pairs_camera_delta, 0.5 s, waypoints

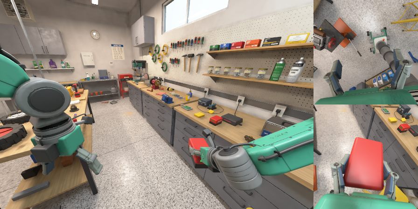R 199 206 471, 0 24 97, 100 0 0, 77. L -228 185 290, 0 93 38, 100 0 0, 116. Base. Head 0 22. Camera 633, 0 -92 -38

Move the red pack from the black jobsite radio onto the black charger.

R: position x=+0 y=-1 z=-4 rotation rx=+0.7 ry=+0.7 rz=+0.1 grip=-9 | L: position x=+0 y=+0 z=-3 rotation rx=+0.1 ry=+0.0 rz=+0.0 | base forward=+23 left=-1 turn_left=+0.9 | head pan=-0.2 tilt=-0.6
